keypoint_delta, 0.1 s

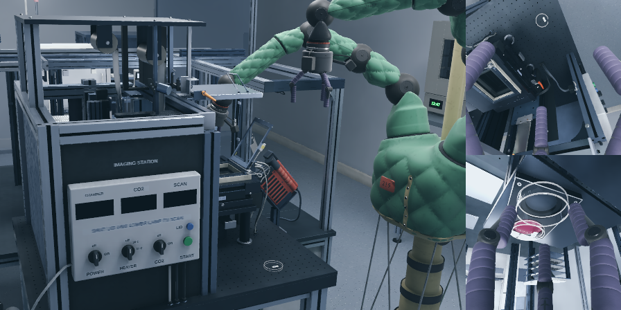R -90 509 1950, -34 93 16, 3 19 -98, 59. L 236 263 1477, 0 100 0, 43 0 -90, 102. Camera 780, 1 27 96, 100 -3 0

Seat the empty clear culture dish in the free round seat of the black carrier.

R489503506500503489499498512 L500500500500500500500500500
